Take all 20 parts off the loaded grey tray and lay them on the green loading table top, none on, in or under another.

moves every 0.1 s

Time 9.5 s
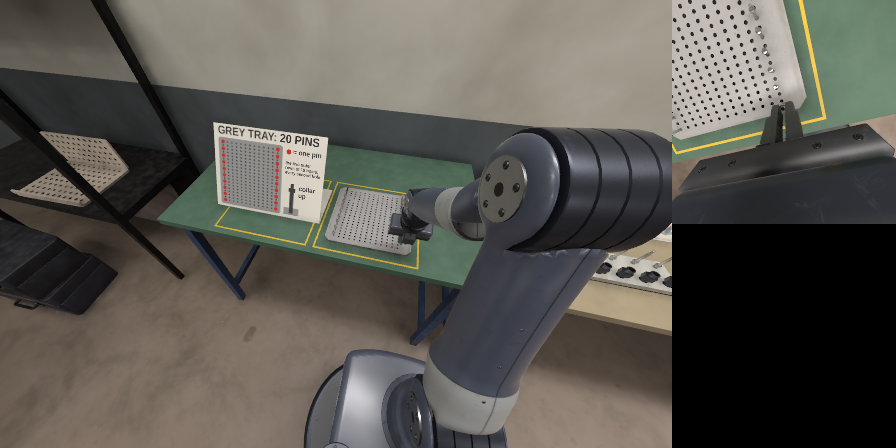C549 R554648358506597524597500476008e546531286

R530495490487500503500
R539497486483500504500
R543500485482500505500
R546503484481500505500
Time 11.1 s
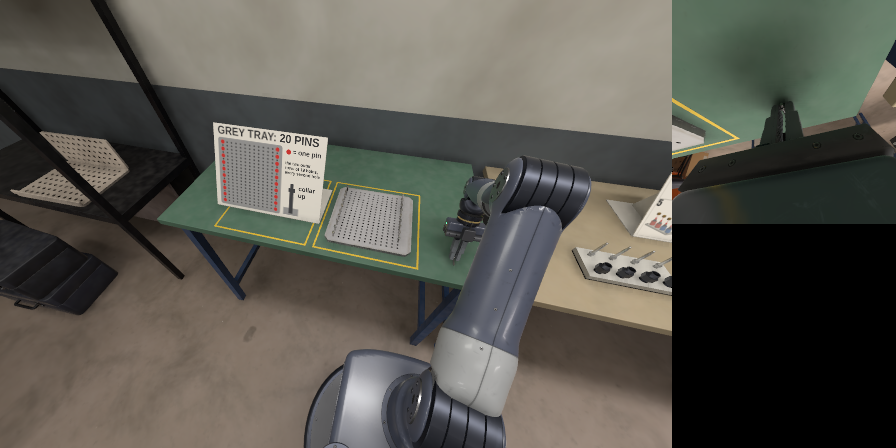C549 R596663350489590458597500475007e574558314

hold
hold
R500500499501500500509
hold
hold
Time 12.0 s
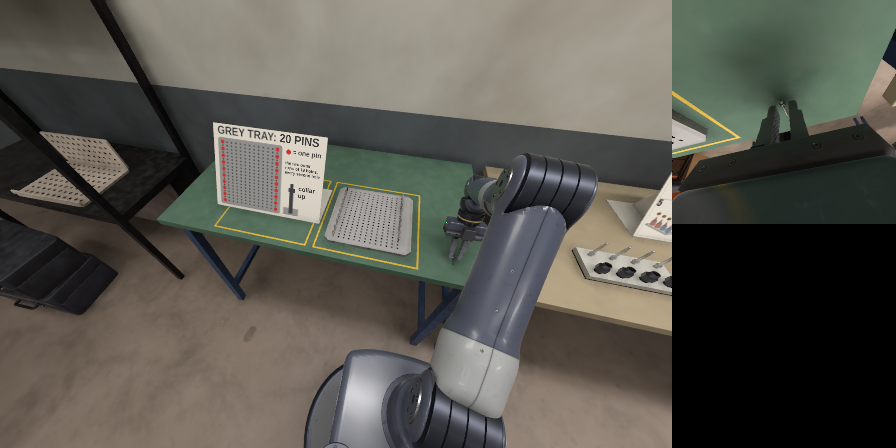C549 R596660351491592463597500475016e573554312

R477476508514500497500
R466477511515500497500
R458482514515500496500
R453488516516500496500
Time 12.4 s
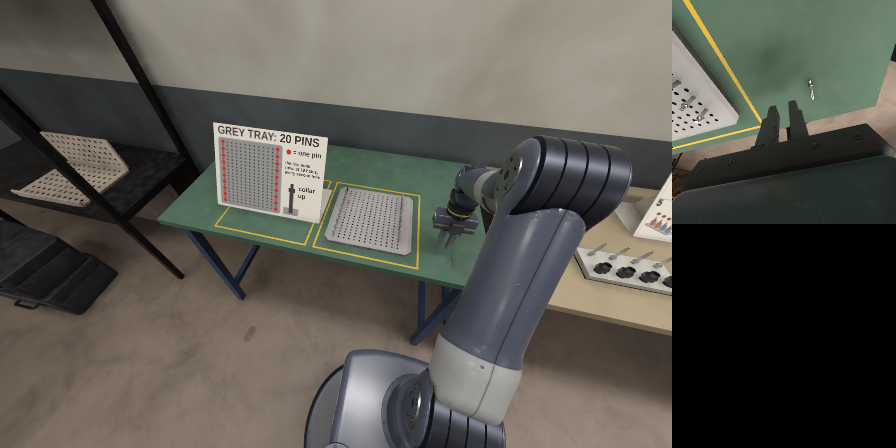C549 R582651356496599484597500475016e562542302

R450491516516500497500
R453495514515500497500
R456499513516500497500
R464502511516500496500
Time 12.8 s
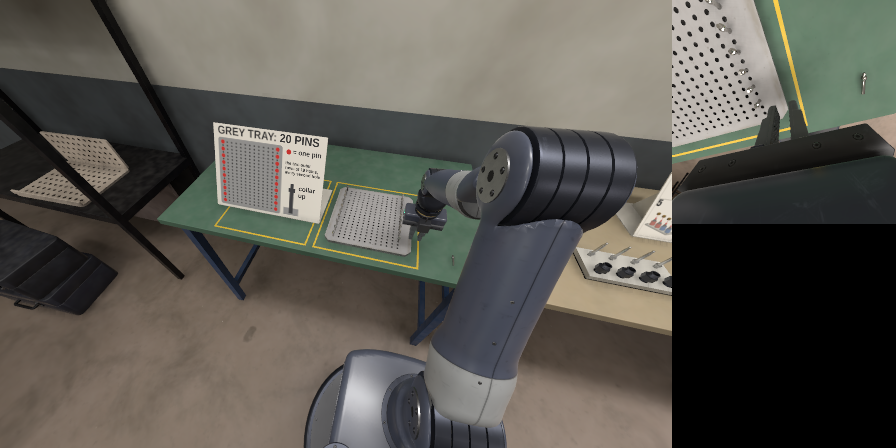C549 R561649363502600508597500475016e551535295

R474505509516500496500
R483505506513500498500
R493504502508500499500
R499502500505499499500
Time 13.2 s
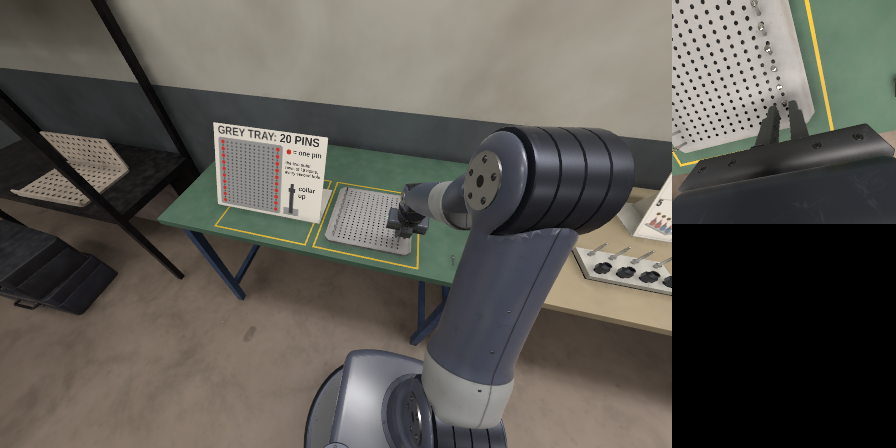C549 R553651366507596526597500475016e546534292

hold
hold
hold
R501507499
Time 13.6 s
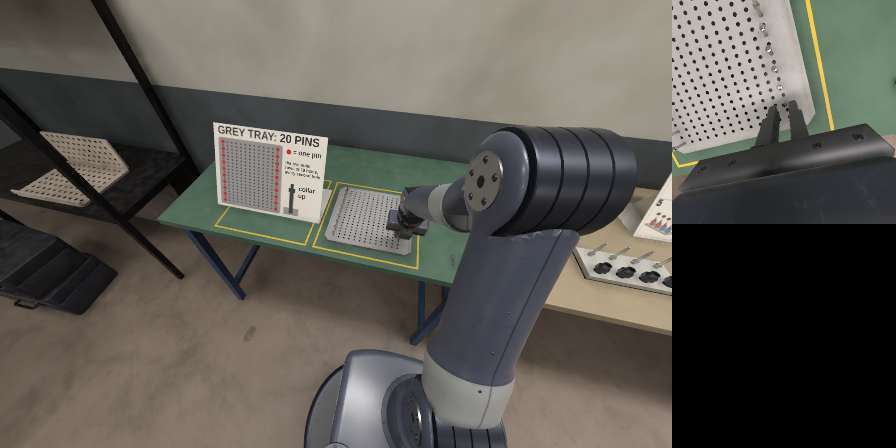C549 R553652366507596528597500476016e546533292

R501515499
R501515500
R501509500
R501504499
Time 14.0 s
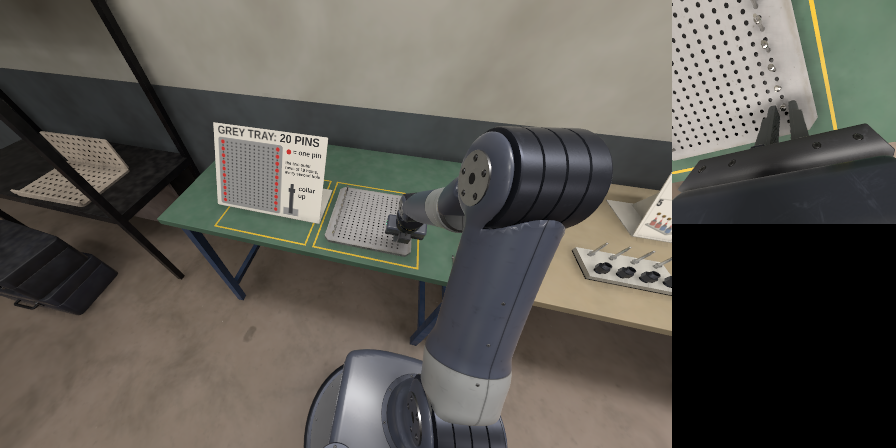C549 R553657366507596528597500476016e546536296

hold
hold
R500499499500500500491
hold
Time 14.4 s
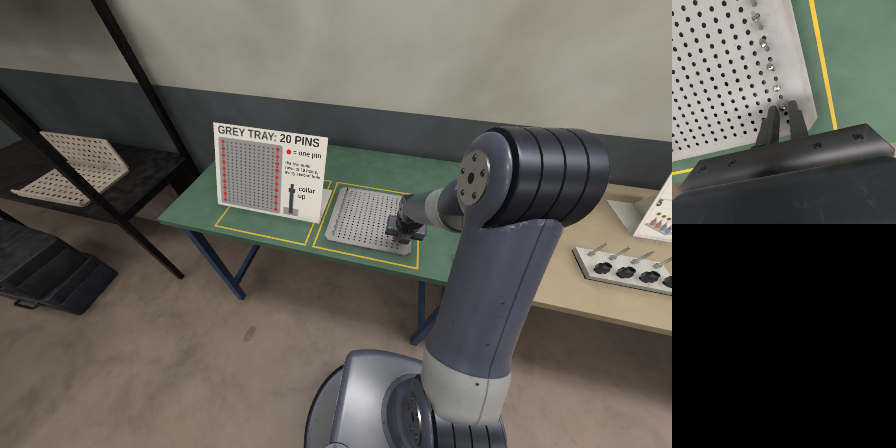C549 R553658366507596528597500476012e546536296

hold
R500499500500500500497
hold
hold
R501499499
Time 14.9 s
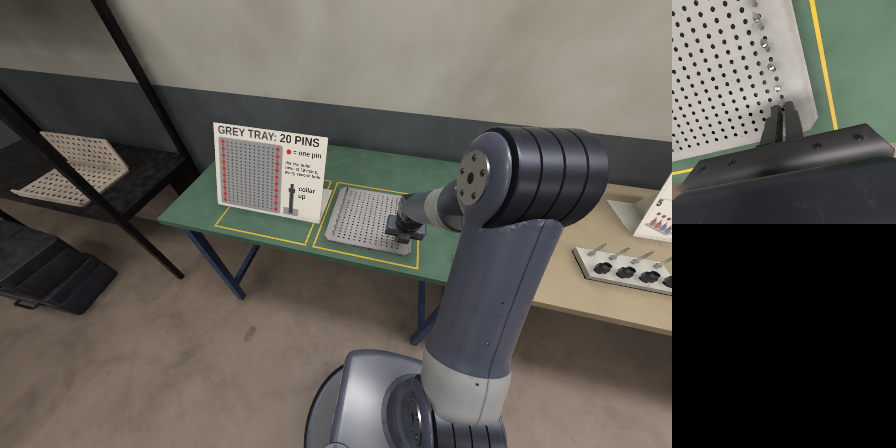C549 R553657366507596528597500476008e546536296

R501495499
R501490499
R500483500
R499480500
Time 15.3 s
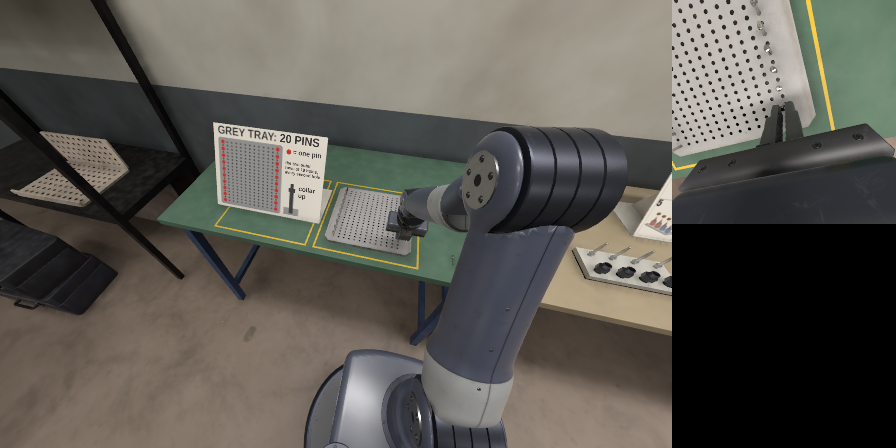C549 R553652366507596528597500476008e546534293

R499487499
R500496499
hold
hold
R508496495496500501500
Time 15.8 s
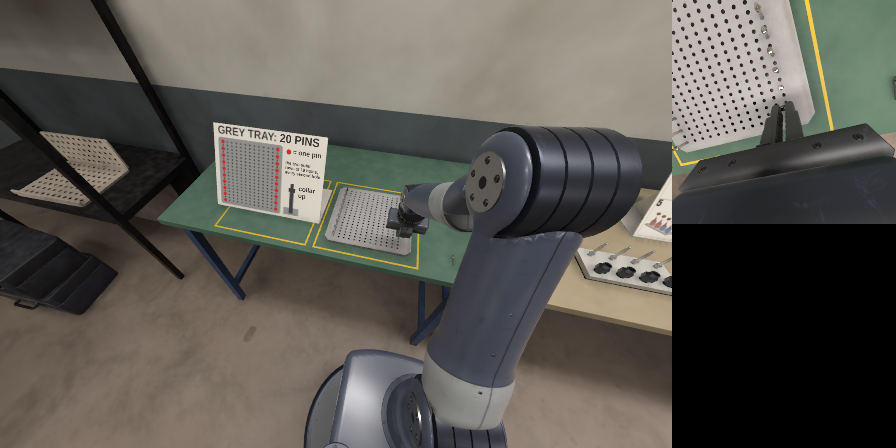C549 R553650366507596528597500476008e546533291

R515492491491500502500
R524493486487500504500
R530496481484500504500
R535500479482500504500
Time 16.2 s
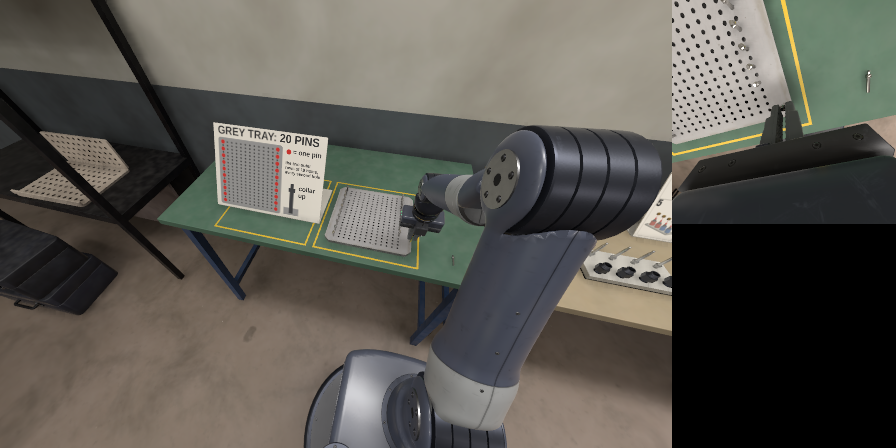C549 R563648360502600510597500476008e551534292

R537503478481500504500
R538508478482501504500
R537512479482501504500
R533514483482500504500
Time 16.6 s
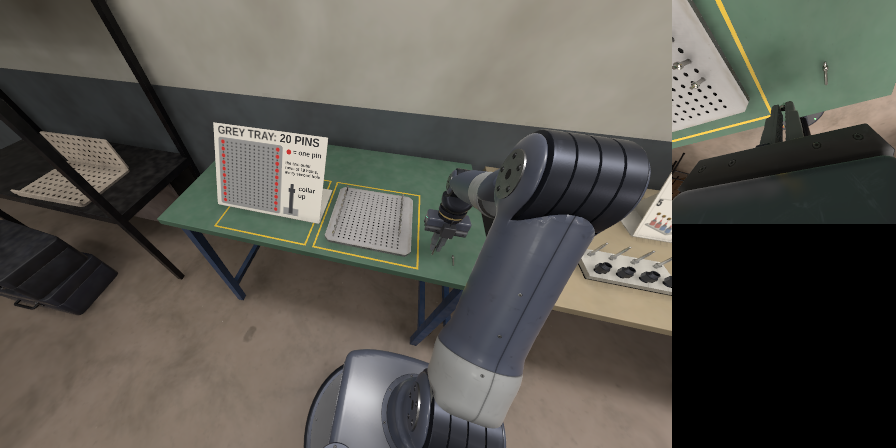C549 R579651351495598482597500475008e561540300

R527514487482500504500
R519515493485500503500
R512514499489500502500
R507512504494500501500
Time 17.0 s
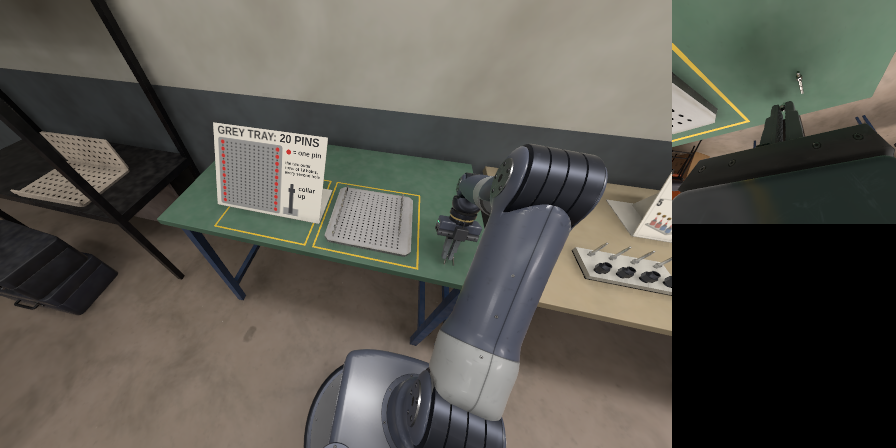C549 R588657348490591460597500475008e569551310

R505512509
R503511509
R501510507
R500506503
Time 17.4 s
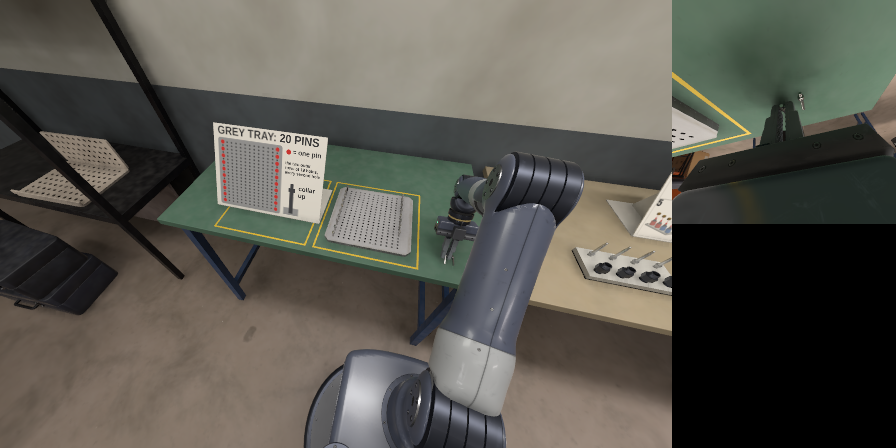C549 R589662352490590459597500475008e570556315

hold
R500500499
hold
R500500499500500500509
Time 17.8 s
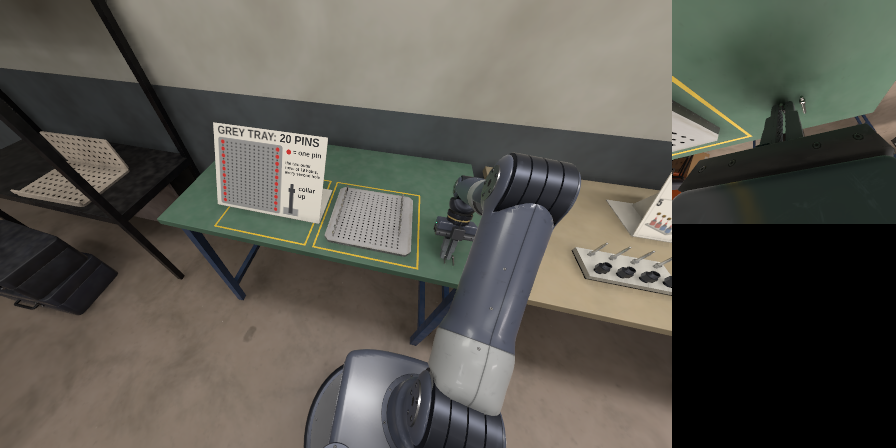C549 R589663352490590459597500475008e570557315

hold
hold
hold
R500499500501500500500
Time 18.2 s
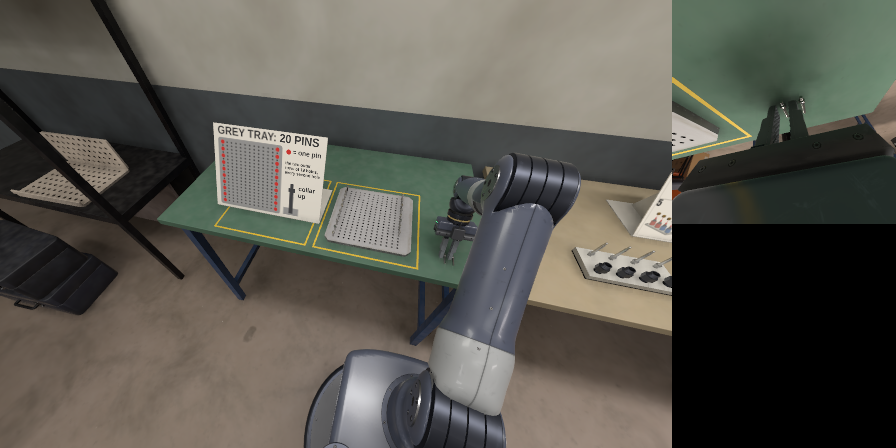C549 R589663352490590459597500475016e570557315

R499493501505500499500
R497485502509500498500
R488479505512500497500
R478476511514499497500
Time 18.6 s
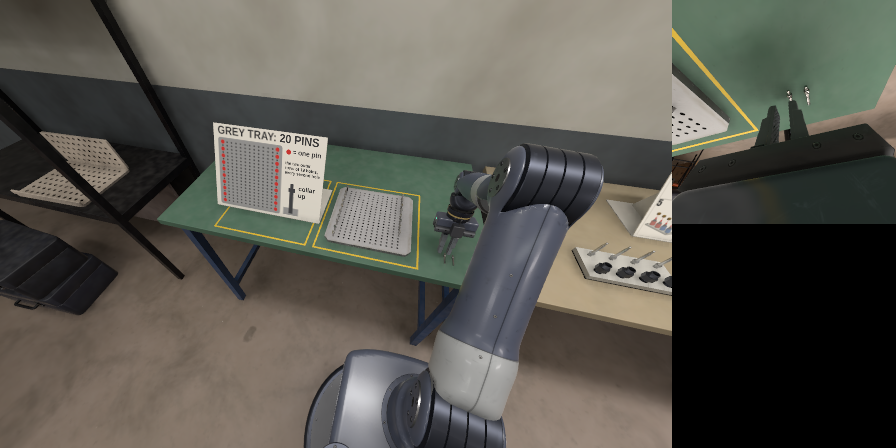C549 R586656354493596472597500476016e567549309

R469478517516499496500
R463484521516500496500
R459489523516500497500
R459494522516500497500
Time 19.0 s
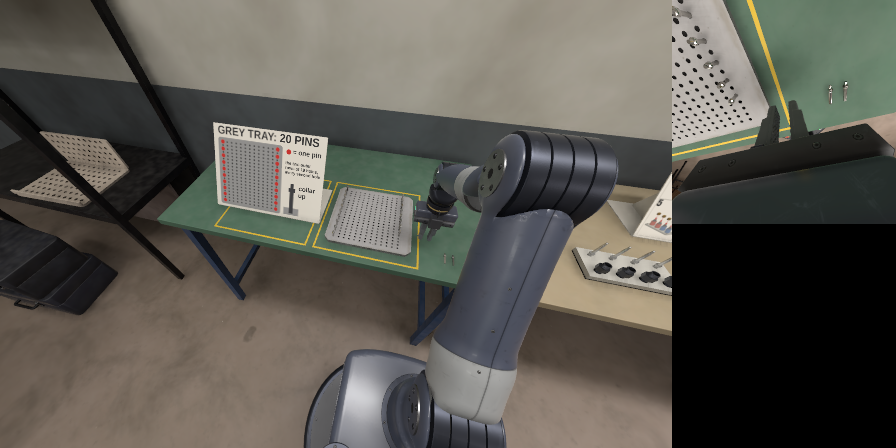C549 R569650364499600496597500476016e557540301

R462497521516500496500
R467500519516500496500
R474504515516500497500
R482505509515500497500
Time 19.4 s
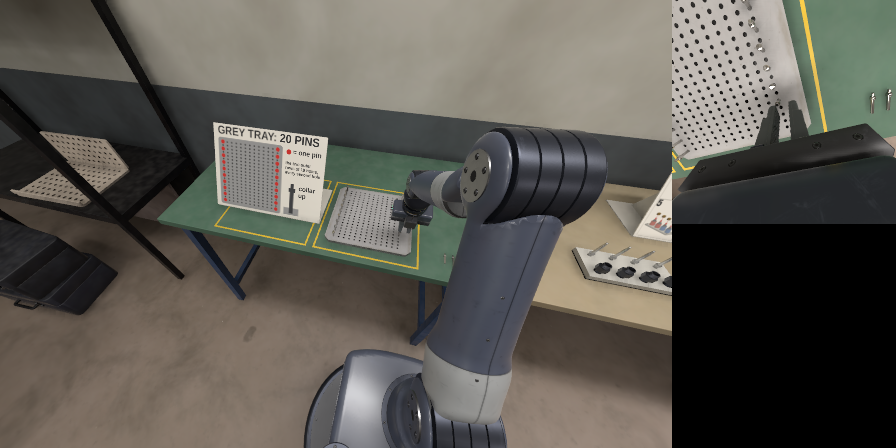C549 R556651372505598520597500476016e549537298

R492504504511500498500
R498502501507500499500
R500501500
hold
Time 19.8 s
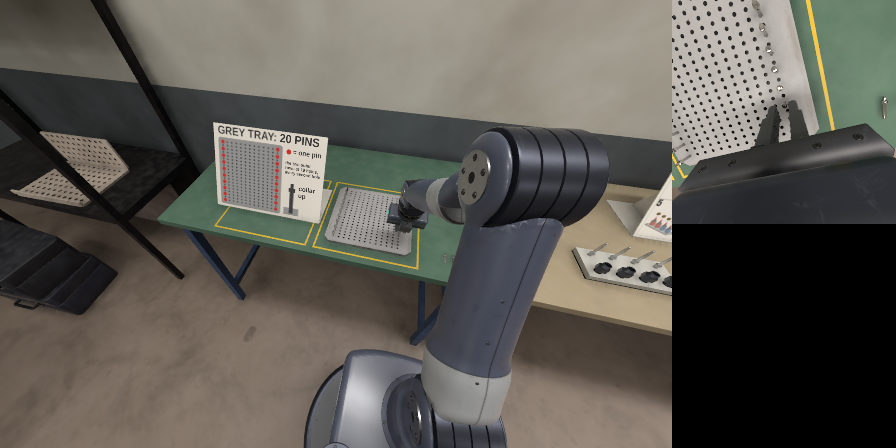C549 R555652373507596528597500476016e547536296

hold
hold
R501506499
R500512499
R500512499
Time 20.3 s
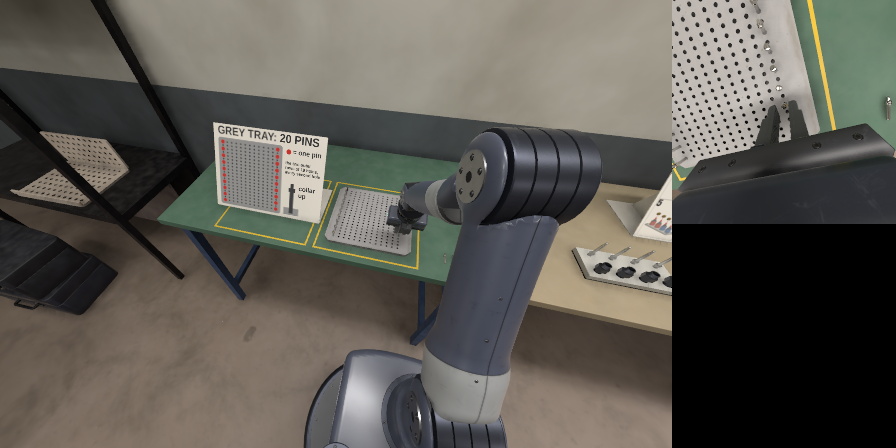C549 R555655373507596528597500476016e547537298

R501509499
hold
hold
R500499499
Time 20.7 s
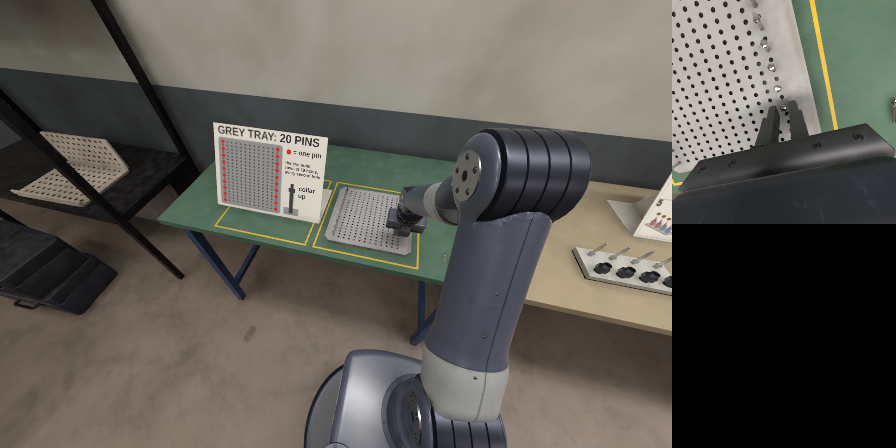C549 R555657373507596528597500476016e547538300

R500499499500500500491
hold
hold
R501500499501500500497
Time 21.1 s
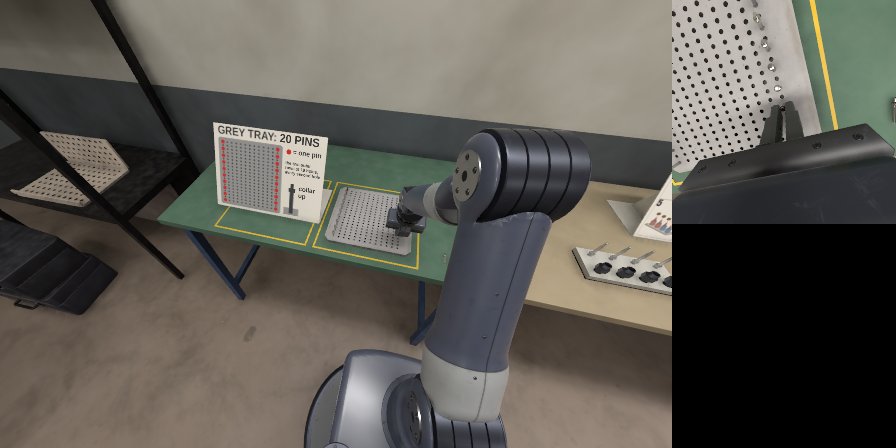C549 R555657373507596528597500476008e547538300

hold
hold
R500497499
R500492499
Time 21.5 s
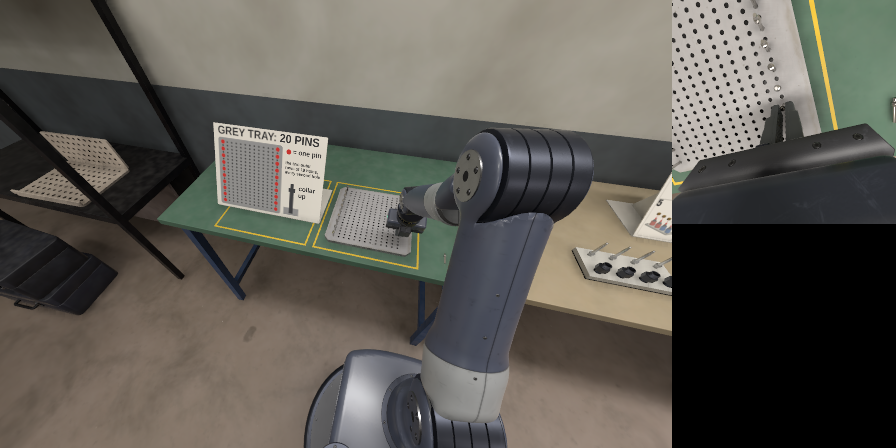C549 R555657372507596529597500476008e547538299

R500486499
R501480499
R501482500
hold
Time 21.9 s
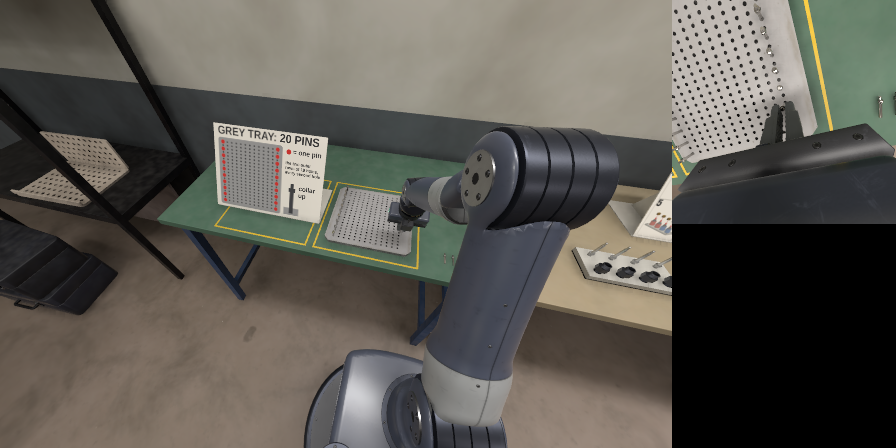C549 R555650373507596529597500476008e547535295

hold
R500500499
hold
R503497496497500501500
R509494492493500502500
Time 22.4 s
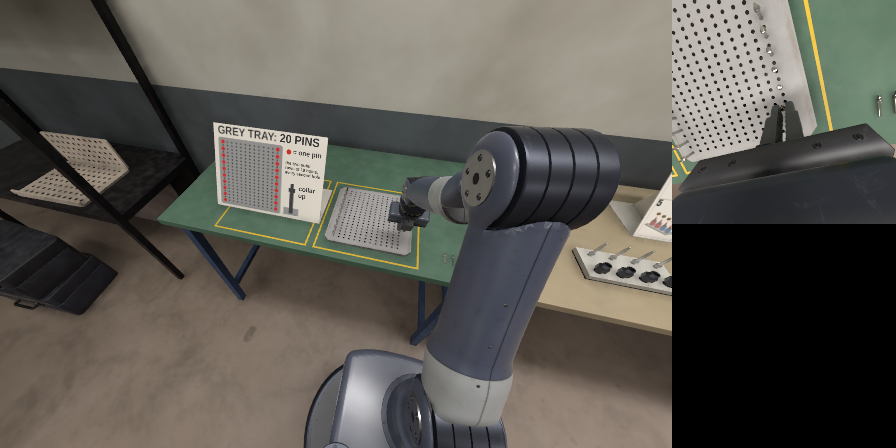C549 R555649372506596527597500476008e547535295

R516494486489500503500
R522496479485500504500
R525499475483500504500
R528502472482500504500
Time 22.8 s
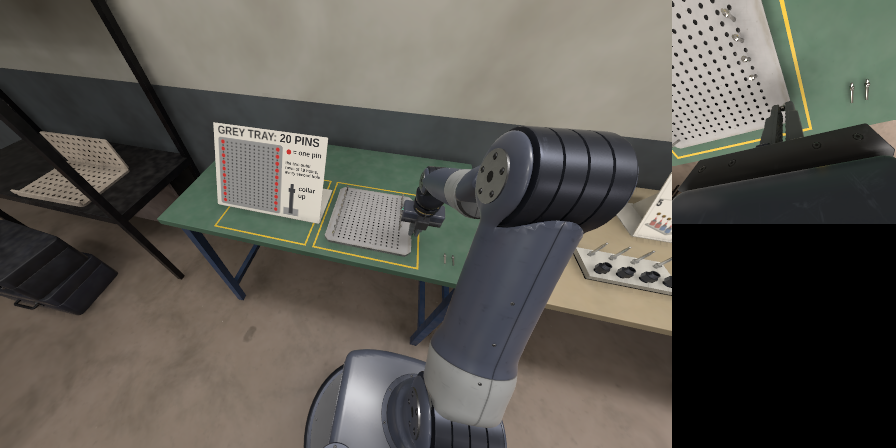C549 R564648364501600506597500476008e552536295

R528506472481500504500
R529510473481500504500
R527513477481500504500
R523513481482500504500
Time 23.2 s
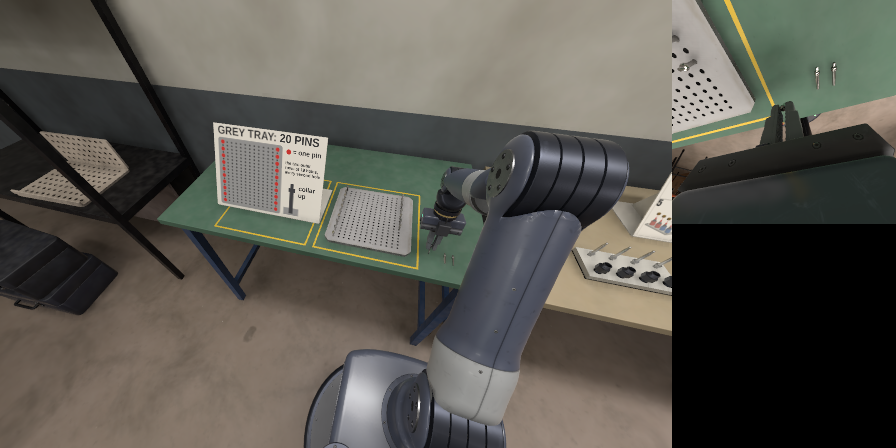C549 R576652353494597478597500476008e560542302

R517514487484500504500
R511514494487500503500
R507513500491500501500
R505512507
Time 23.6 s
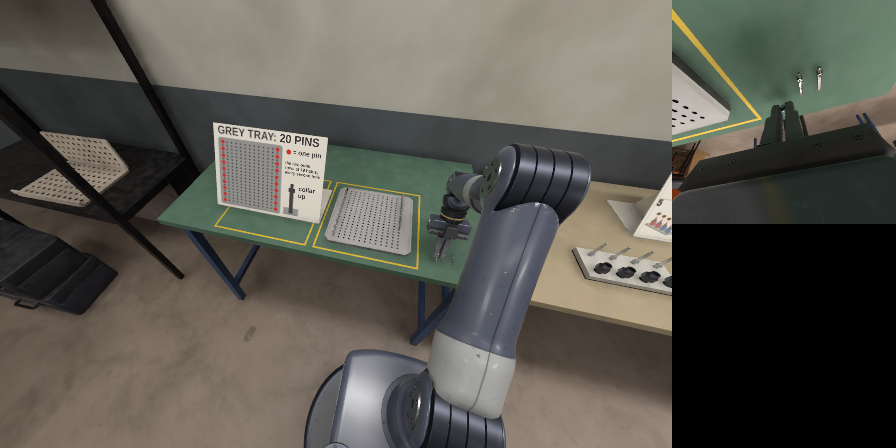C549 R581658350490591459597500476008e566551312

R503512509
R502511508
R501509506
hold
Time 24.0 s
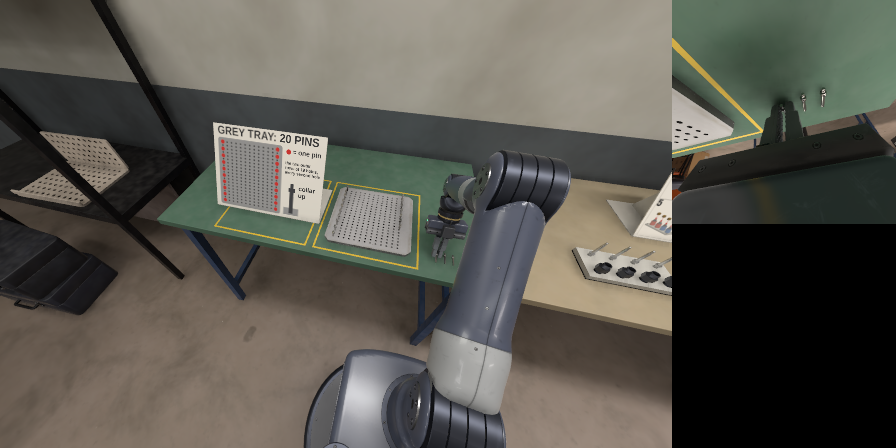C549 R582663353490590458597500476008e567556316

hold
hold
R500500499500500500509
hold
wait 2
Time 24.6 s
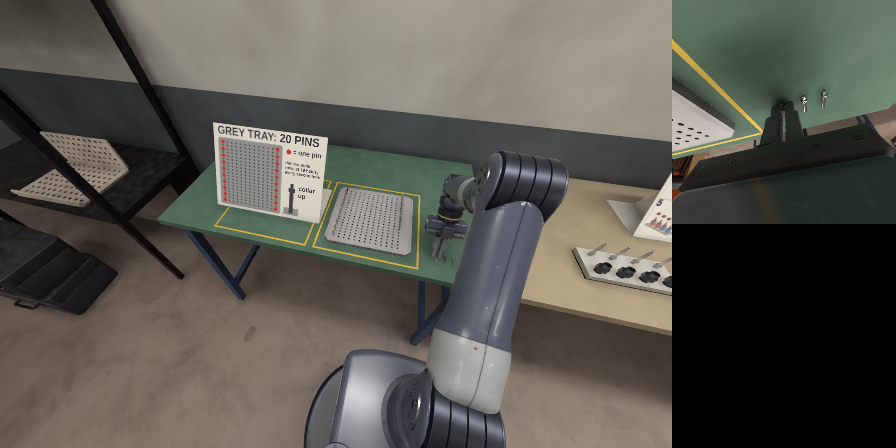C549 R583663354490590458597500476008e567556316

hold
hold
R499496499503500500500
R498488500508500499500
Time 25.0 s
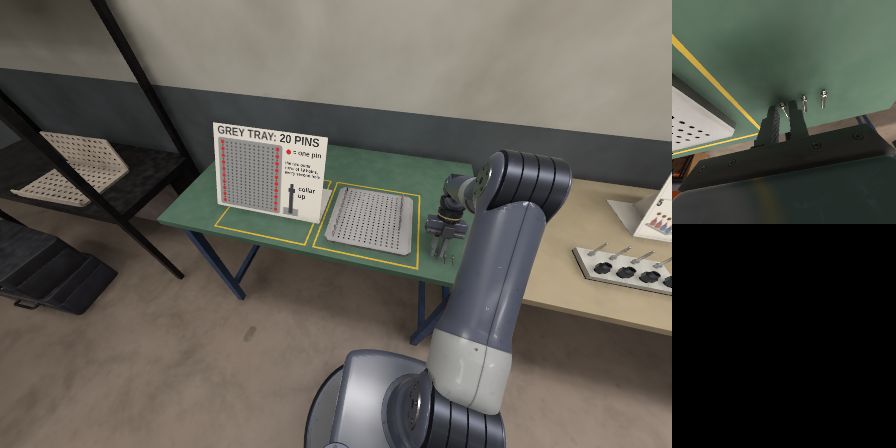C549 R582662354490592461597500476017e567555315

R492479506513500497500
R482474516517500496500
R472476525519500495500
R465480532519500495500
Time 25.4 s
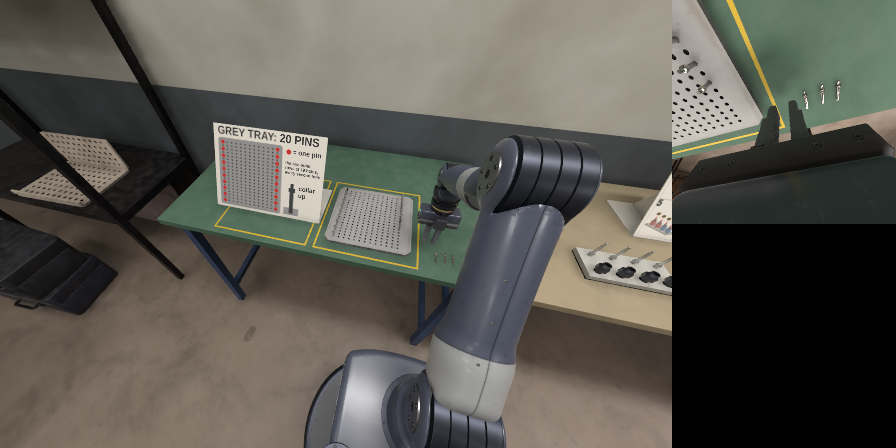C549 R573652363497599486597499476017e559544306

R462487534519500496500
R464494534519500496500
R471500528519500496500
R478504521519500496500
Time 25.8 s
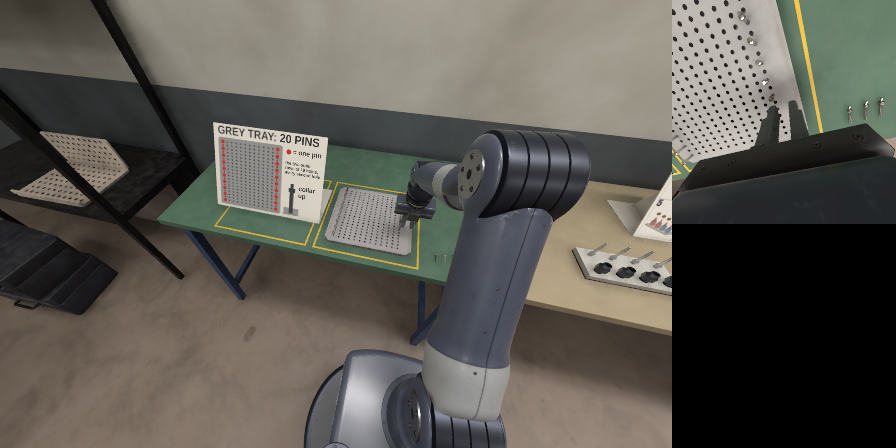C549 R559650376504599515597500476017e550540302

R487505511516500497500
R494504505511500498500
R499502501506500499500
hold
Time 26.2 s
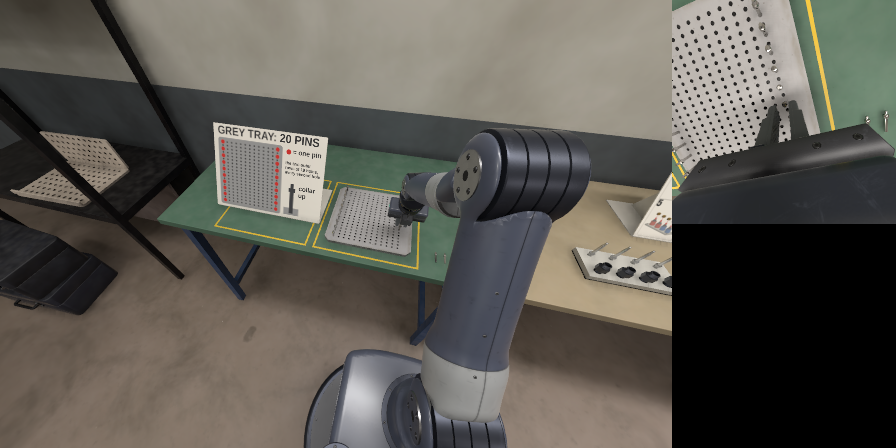C549 R556652379507596528597500476017e548538300

hold
hold
R501507500
R501514500
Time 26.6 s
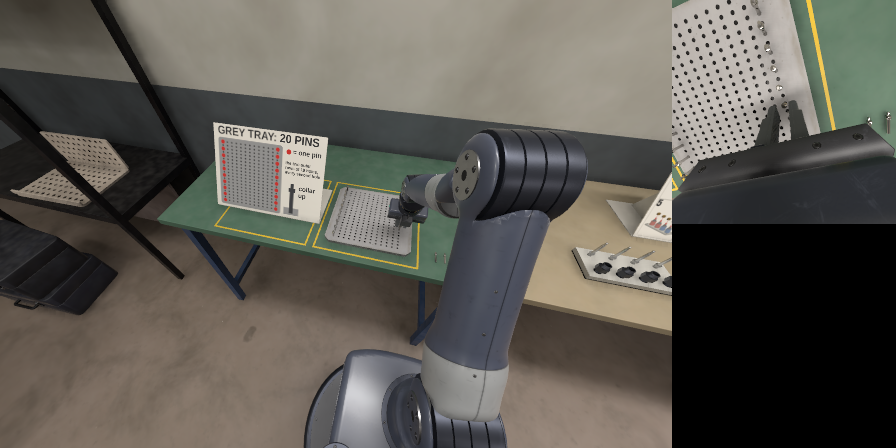C549 R556654379507596528597500476017e548539301

R501513500
R501509500
hold
R501501499
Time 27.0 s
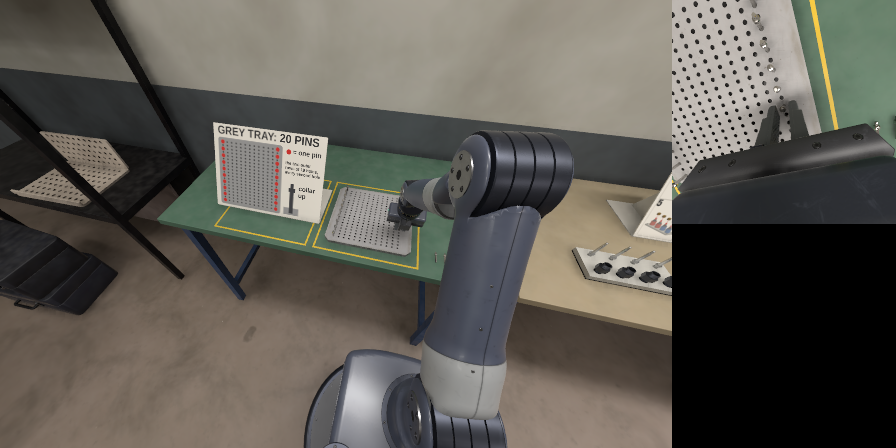C549 R556658379507596528597500476017e548541304

R501499499500500500491
hold
R500499499
R500499499500500500497
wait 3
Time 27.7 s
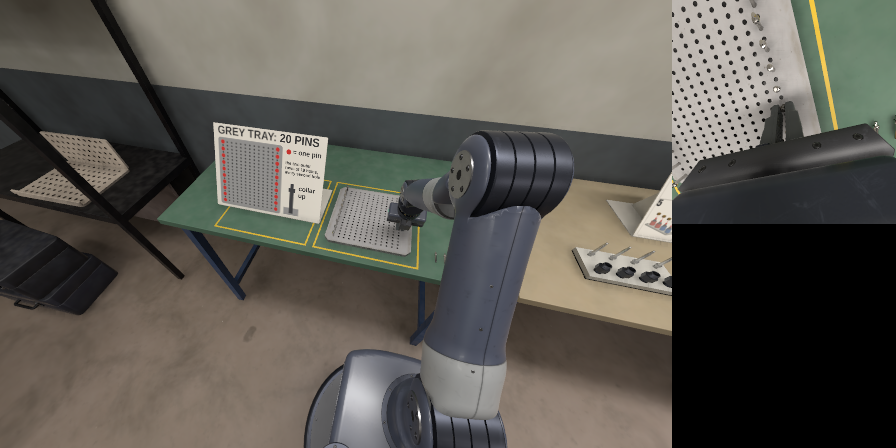C549 R557658379507596528597500476008e548541304

R500495499
R500489499
R500483500
R500480499
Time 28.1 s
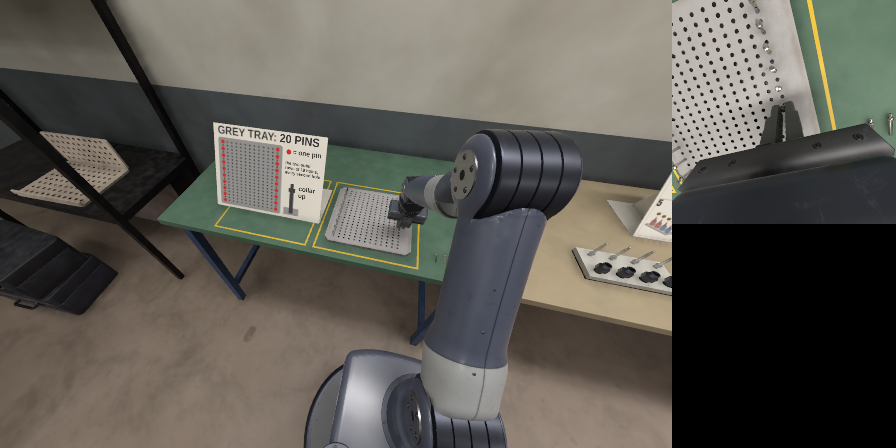C549 R556654379507596528597500476008e548539301

R500486499
hold
hold
hold
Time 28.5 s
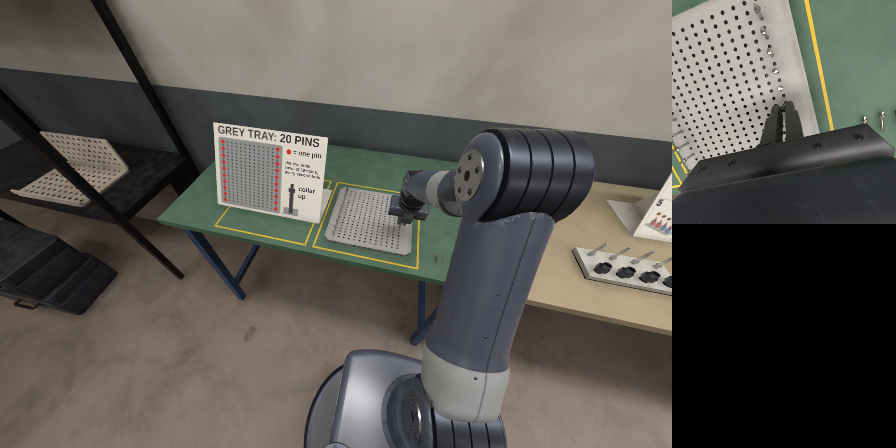C549 R556650379507596528597500476008e548538299

R504496493496500501500
R508493486491500502500
R513493479487500503500
R517496473484500504500
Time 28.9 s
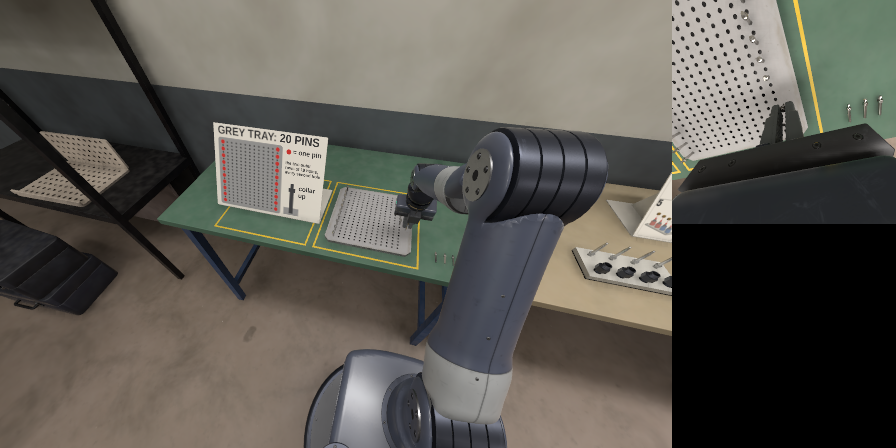C549 R560648372503599513597500476008e550538299

R520500468482500505500
R520504466481500505500
R520507468481500504500
R520510470481500504500
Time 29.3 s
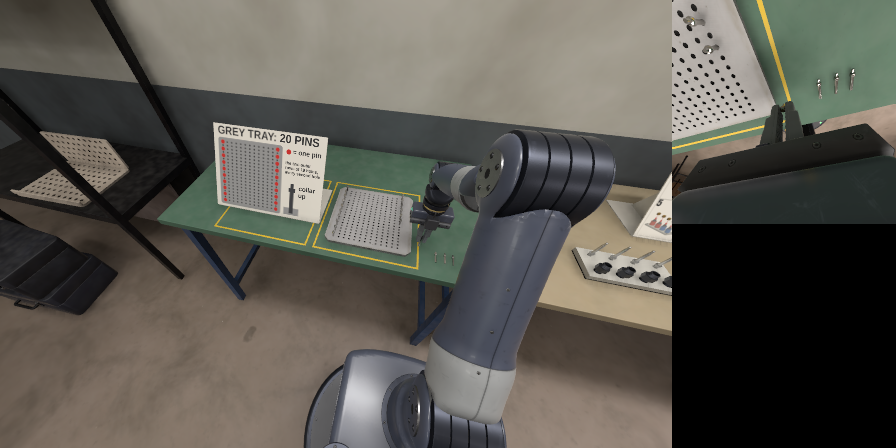C549 R569650358496599485597500476008e555540301

R517513474482500504500
R513514479483500504500
R509514487485500503500
R506514495488500502500
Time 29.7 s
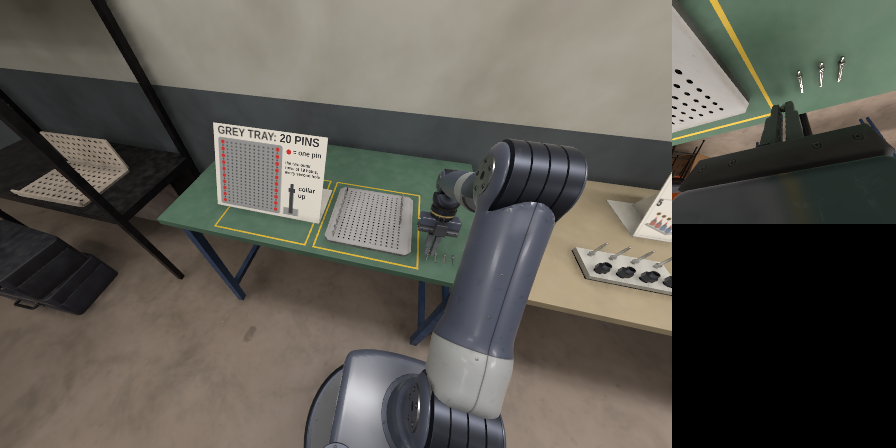C549 R574656351491592462597500476008e561548309

R504513503
R504512509498500501500
R503510510
R502511508
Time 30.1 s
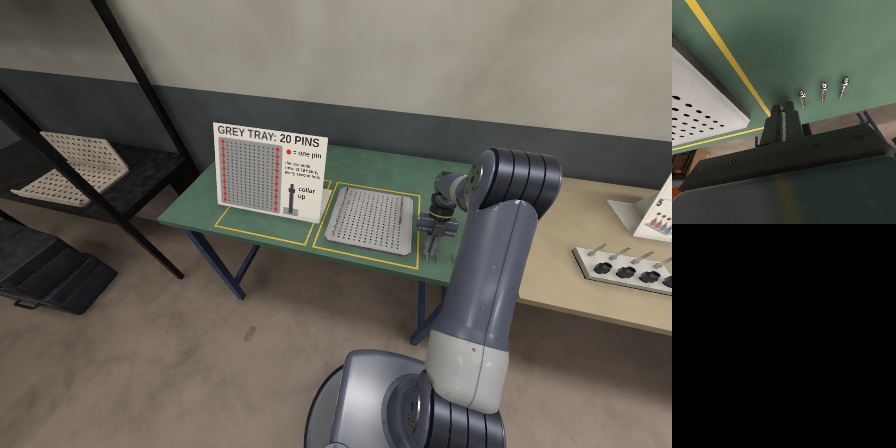C549 R576662355489590458597500476008e563555316

hold
hold
R500500499
hold
hold
